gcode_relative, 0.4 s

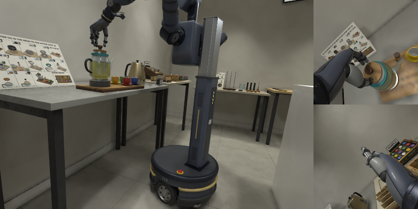R 388 -547 1171, 36 93 8, 90 -37 23, 0, tips 64 96 80, 23 80 105, 5 84 111, -13 79 106, -32 68 91. L 310 567 1061, 1 0 -100, -97 -25 -1, 48, tips 15 -15 125, 23 -78 126, 6 -78 125, -10 -40 66, -21 -39 60. Base. Camera -601 1156 931, 61 -77 -19, -77 -63 7

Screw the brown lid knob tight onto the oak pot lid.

T2 G91 G1 X0.0 Y0.4 Z0.1 A0.1 B0.0 C-2.3 S20.6
T2 M100 (thumb) 0.0 -14.6 0.1
T2 M100 (index) 0.0 14.9 0.1
T2 M100 (middle) 0.0 13.7 0.3
